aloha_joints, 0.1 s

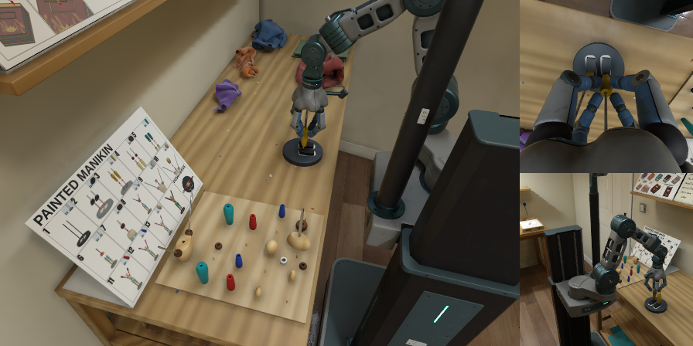R joints -31 -54 13 121 -1 46 -61, 229 410 118, -1 1 -100, -84 55 1, 26, tips 0 -23 157, 22 0 157, 0 22 157, -22 0 157. Torso joints 593. Base. Camera -670 307 758, 70 20 -68, 28 -96 0
[-0.544, -0.936, 0.223, 2.118, -0.009, 0.795, -1.072, 0.16, 0.000, -0.023, 0.157, 0.022, 0.000, 0.157, 0.000, 0.022, 0.157, -0.022, 0.000, 0.157, 0.593, 0.000, 0.000, 0.000]

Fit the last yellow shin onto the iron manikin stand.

[-0.545, -0.935, 0.225, 2.116, -0.009, 0.795, -1.073, 0.23, 0.000, -0.028, 0.157, 0.028, 0.000, 0.157, 0.000, 0.028, 0.157, -0.029, 0.000, 0.157, 0.593, 0.000, 0.000, 0.000]
